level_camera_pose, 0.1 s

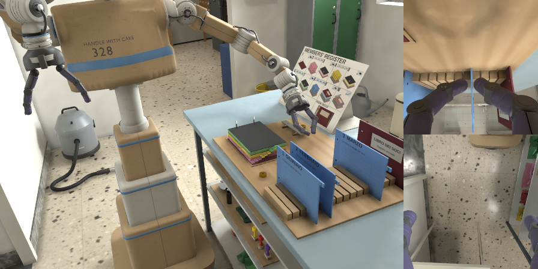R -408 286 807, 0 100 0, 94 0 34, 126, tips 0 -74 146, 0 74 147. L 346 595 1104, 24 65 -72, 95 1 32, 6, tips 0 12 146, 0 -11 147. Base. Camera 679, -5 46 89, 99 10 0
R398571452500600500594500534126t500500500i500500500 L586649526524565428595501532006t500500500i500500500 B500500500

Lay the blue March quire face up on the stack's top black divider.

L586649526524564428595501532006t500500499 B534499500
